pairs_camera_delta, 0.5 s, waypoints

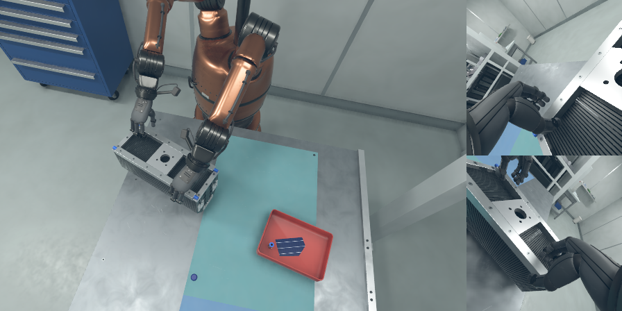R -281 -85 928, -2 53 85, -43 76 -49, 36, tips 13 15 104, 18 63 105, 3 64 105, -10 64 102. L -153 100 830, -14 47 87, 60 -66 45, 35, tips 13 -15 105, 18 -62 106, 3 -63 105, -11 -63 102. Camera 949, 9 -51 -86

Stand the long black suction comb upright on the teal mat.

R: position x=-3 y=+6 z=+11 rotation rx=+0.0 ry=+0.0 rz=+0.1 grip=-13 thumb thumb_x=+0 thumb_y=+5 thumb_z=+0 index index_x=+0 index_y=-9 index_z=+0 middle middle_x=+0 middle_y=-8 middle_z=+0 ring ring_x=+0 ring_y=-10 ring_z=+0 | L: position x=+0 y=+8 z=+14 rotation rx=-0.1 ry=+0.0 rz=+0.0 grip=-19 thumb thumb_x=-1 thumb_y=-8 thumb_z=+0 index index_x=+0 index_y=+13 index_z=+0 middle middle_x=+0 middle_y=+11 middle_z=+0 ring ring_x=+0 ring_y=+10 ring_z=+0
